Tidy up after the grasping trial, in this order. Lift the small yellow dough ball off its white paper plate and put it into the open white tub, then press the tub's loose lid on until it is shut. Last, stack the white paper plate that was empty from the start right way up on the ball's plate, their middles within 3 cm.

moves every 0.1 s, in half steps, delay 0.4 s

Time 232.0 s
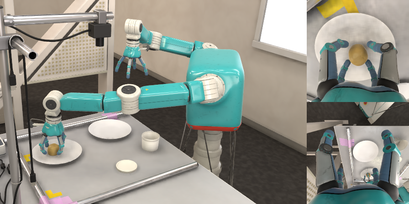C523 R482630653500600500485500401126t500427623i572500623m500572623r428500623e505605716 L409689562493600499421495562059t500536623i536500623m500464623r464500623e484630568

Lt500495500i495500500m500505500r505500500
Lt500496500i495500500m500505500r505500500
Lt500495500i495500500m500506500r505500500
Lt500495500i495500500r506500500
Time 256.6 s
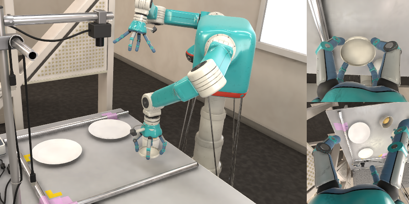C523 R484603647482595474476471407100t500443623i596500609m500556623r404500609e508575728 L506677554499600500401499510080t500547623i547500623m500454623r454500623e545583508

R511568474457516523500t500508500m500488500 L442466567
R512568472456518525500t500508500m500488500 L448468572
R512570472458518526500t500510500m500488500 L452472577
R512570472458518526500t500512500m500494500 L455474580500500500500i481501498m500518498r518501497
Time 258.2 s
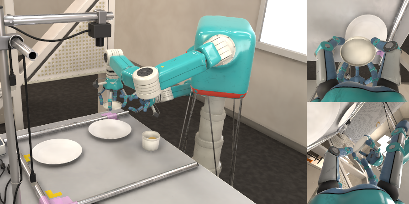C523 R484658625423500437500400500029t500477622i593500611m500519621r407500611e574658713 L464655609500600500400500510080t500547623i547500623m500454623r454500623e501604547

Re473496522 Li481502497r518502497
Re462494530 Li481502497r518502497
Re454490533 Li481502497r518502497
Ri502500498r498500498e446484536 Li481502497r518502497
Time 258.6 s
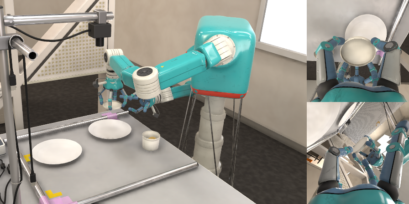C523 R484659625422500437500400500036t500475623i594500611m500524623r406500611e574658712 L464655609499600500400499510080t500547623i547500623m500454623r454500623e501604547

Re440480535 Li481502497r518502497
R489494495e445478517 Li481502497r518502497
R473488482i504500496r498500498e458480490 Li481502497r518502497
R464484473 Li481502497r518502497
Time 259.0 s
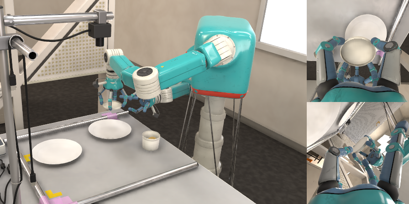C523 R484659625422500437500400500036t500475623i593500612m500524623r407500612e567657718 L464655609499600500400499510080t500547623i547500623m500454623r454500623e501604547

R463486470r498500498 Li481502497r518502497
R467492472 Li481502497r518502497
R468494475e471482468 Li481502497r518502497
R470496476r496500497e463476475 Li481502497r518502497
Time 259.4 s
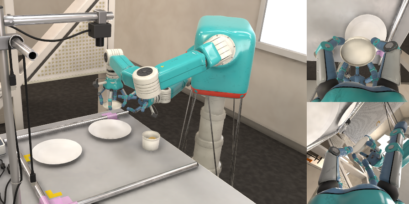C523 R481658623422499437500400500036t500475623i592500612m500524623r408500613e556653721 L464655609499600500400499510080t500547623i547500623m500454623r454500623e501604547

R471496477e460472478 Li481502497r518502497
R479496483e470478485 Li481502497r518502497
Rr497500497 Li481503497r518503497
Rr497500497 Li481503497r518503497
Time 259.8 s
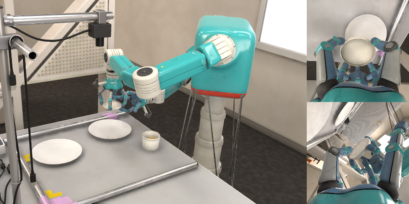C523 R473656617422499437500400501036t500475623i592500612m500524623r410500614e550649714 L464655609499600500400499510080t500547623i547500623m500454623r454500623e501604547

Rr497500497 Li481503497r518503497
Li481503497r518503497
Li481503497r518503497
Li481503497r518503497
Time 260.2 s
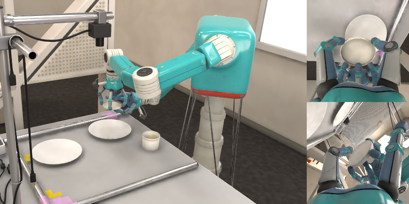C523 R469656613423500437500400500036t500475623i592500612m500524623r406500611e544645711 L464655609499600500400499510080t500547623i547500623m500454623r454500623e501604547

R502494501 Li481503497r518503497
Li481503497r518503497
R502494501500502500500 Li481503497r518503497
Li481503497r518503497
Li481503497r518503497
